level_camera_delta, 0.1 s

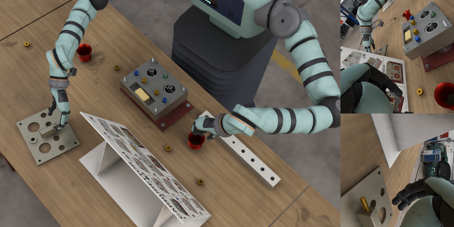R -298 1275 710, -48 82 -30, 53 0 -85, 45, tips 13 10 104, 18 67 105, 4 69 105. L 168 1175 617, 0 100 0, 93 0 -36, 17, tips 13 -19 104, 13 -60 106, 5 -37 62. Base. Camera 2143, 5 86 50, 100 -6 0

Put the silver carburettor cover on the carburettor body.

R491517493500500500493t499503500i500497500m500496500 L500500500500500500501t500500500i500501500m500500499 B500500500
